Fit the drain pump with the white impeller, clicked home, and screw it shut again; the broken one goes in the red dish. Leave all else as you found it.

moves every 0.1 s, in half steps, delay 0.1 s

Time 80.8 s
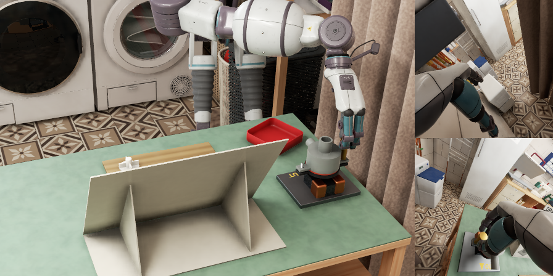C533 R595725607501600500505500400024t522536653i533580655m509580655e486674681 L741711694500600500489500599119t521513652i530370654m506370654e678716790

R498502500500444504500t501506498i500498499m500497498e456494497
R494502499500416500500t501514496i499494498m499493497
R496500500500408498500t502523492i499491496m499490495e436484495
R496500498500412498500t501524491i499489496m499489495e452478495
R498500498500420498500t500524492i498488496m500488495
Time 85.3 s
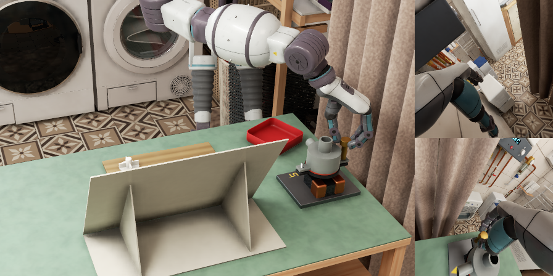C533 R594726607500600500597500477017t522540652i533578654m508577654e479671680 L741711694500600500489500599119t521513652i530370654m506370654e678716790

R500500498500426500500
R502500498500434500500t500517494i499490497m500492497
R502496500502480502500t500507498i500496499m500497499e538482502
R502494502502532502500t500499500i500501500m500501500
R500492502500564500500
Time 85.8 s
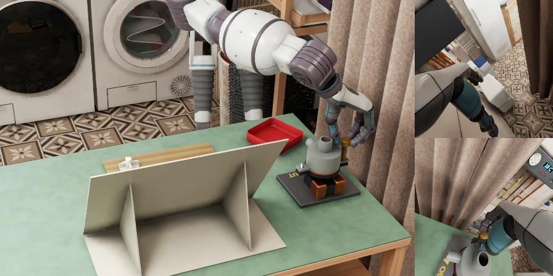C533 R594726607500600500598500518018t522539653i534577654m508577654e497669681 L741711694500600500489500599119t521513652i530370654m506370654e678716790

R498494502500572498500i499502500m500501500e410502494
R500494502500574498500t501500500m500501500
R502498502498572498500i500501500m500501500
R504502504498570498500t500499500m500501500e461518506
R502500502500572500500e481530508
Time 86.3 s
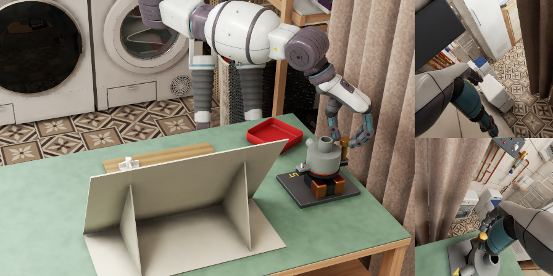C533 R594725607500600500590500456022t522537653i534580654m508579654e478668680 L741711694500600500489500599119t521513652i530370654m506370654e678716790

R502500500500574500500
R500498498498576500500i500499500
R502498500498580500500
R504500502498588502500
R504504502498590502500t499498500i500498500m501498500e564500501
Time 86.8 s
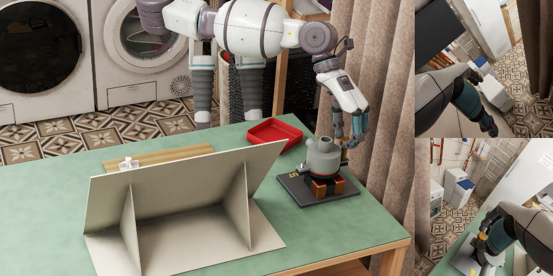C533 R594725607501600501543500410023t522537653i534580654m508580654e477673681 L740711694500600500489500599119t521513652i530370654m506370654e678716790

R504506500498584502500i500496500m501496500
R502506498500552504500i500496500
R502506500500496504500t500503500i500499500m500499500
R498504500500446504500t501513497i499496498m499495497e456496495
R494502501500416502500t502522494i498492497m499491496
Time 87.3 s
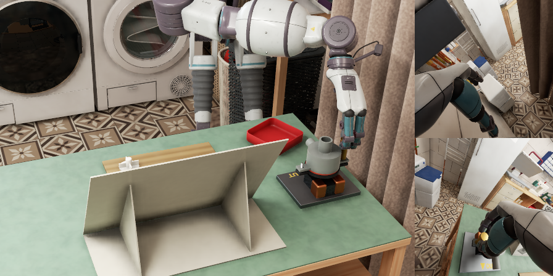C533 R595726607500600500508500400021t522536653i534577654m509578654e488674681 L741711694500600500489500599119t521513652i530370654m506370654e678716790

R494500501500408500500t502524492i498491496m499489495e436484495
R496498498500412498500i498489497
R498498498502418498500t500521493e472486499
R498498498502424498500m500489496
R498498498500426498500t499521493e506496499
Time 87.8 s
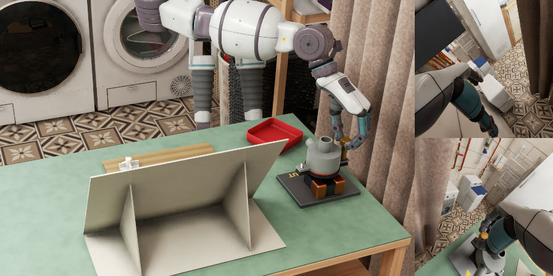C533 R595726607499600500574500432016t523540652i533576654m508577654e476671680 L741711694500600500489500599119t521513652i530370654m506370654e678716790

R498498498502428498500
R498500496502428500500e540500500
R498500496502426500500
R498500496500426500500
R498500496502426500500
